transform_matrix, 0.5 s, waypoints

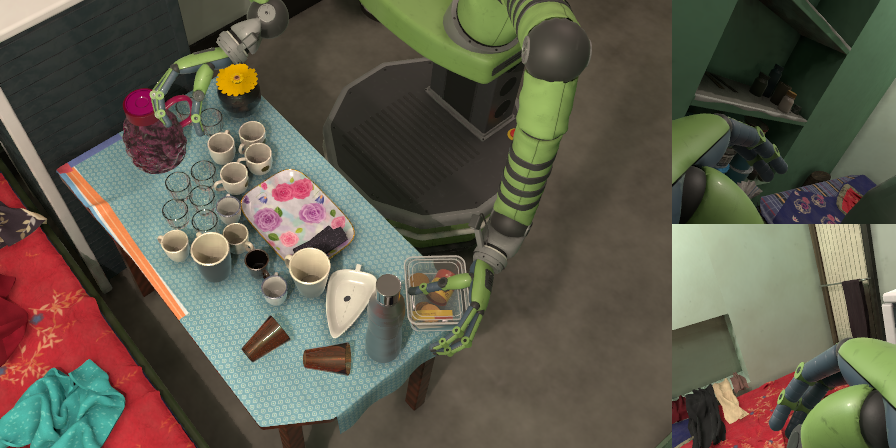R 772 90 987, 65 43 -62, 69 -68 25, 45, tips 15 11 146, 23 71 143, 6 71 144. L 612 598 772, 86 -28 -43, -39 -90 -17, 118, tips 15 27 141, 23 -108 144, 6 -109 144. Camera 1122 996 2116, -32 -42 -85, -78 63 -2
right matrix: 0.315 0.690 0.652 0.772 0.595 -0.679 0.431 0.090 0.740 0.252 -0.624 0.987; gripper: 0.045; thumb: 0.015 0.011 0.146; index: 0.023 0.071 0.143; middle: 0.006 0.071 0.144
left matrix: 0.343 -0.388 0.855 0.612 -0.317 -0.905 -0.284 0.598 0.884 -0.174 -0.433 0.772; gripper: 0.118; thumb: 0.015 0.027 0.141; index: 0.023 -0.108 0.144; middle: 0.006 -0.109 0.144

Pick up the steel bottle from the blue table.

right matrix: 0.316 0.690 0.651 0.773 0.595 -0.679 0.431 0.089 0.739 0.251 -0.625 0.987; thumb: 0.015 0.011 0.147
left matrix: 0.343 -0.387 0.856 0.671 -0.317 -0.905 -0.283 0.547 0.884 -0.174 -0.433 0.728; thumb: 0.015 0.026 0.141; index: 0.023 -0.109 0.144
